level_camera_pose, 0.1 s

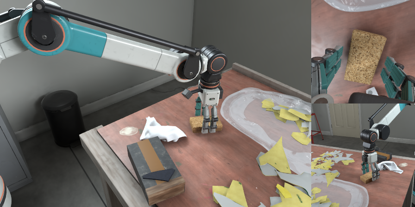R 169 596 704, 0 100 0, 11 0 -99, 90. Camera 629, -1 59 81, 100 2 0
R542649426500600500511500401090

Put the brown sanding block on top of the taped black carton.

R542651426
